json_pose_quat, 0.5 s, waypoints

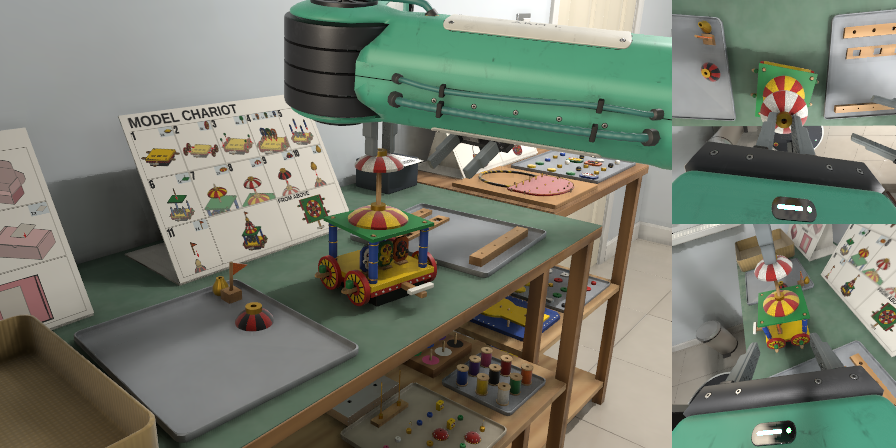R 575 -125 182, 26 80 -54, 95 -31 0, 75. L 623 31 235, 0 0 -100, -31 -95 0, 23. Base. Camera 130 815 436, 56 -76 -33, -81 -59 0
{"right": {"position": [0.575, -0.125, 0.182], "rotation": [0.283, -0.711, -0.513, -0.389], "gripper": 0.075}, "left": {"position": [0.623, 0.031, 0.235], "rotation": [0.001, 0.988, -0.156, 0.002], "gripper": 0.023}, "base": [0.000, 0.000, 0.000]}

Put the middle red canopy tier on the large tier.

{"left": {"position": [0.624, 0.031, 0.190], "gripper": 0.000}}
